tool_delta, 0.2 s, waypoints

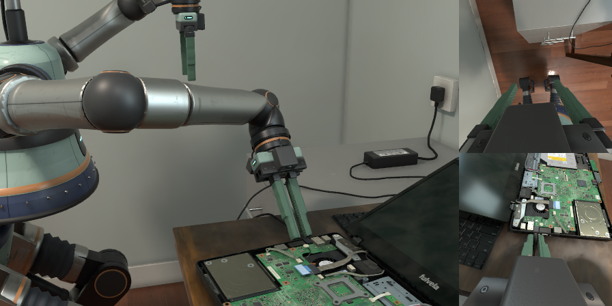R 105 372 724, 24 74 -62, -93 0 -36, 10. L -101 188 1187, 0 100 0, 22 0 -97, 80. Camera 394, -1 31 95, 100 2 0

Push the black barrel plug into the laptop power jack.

R500499500500500500522 L500500500
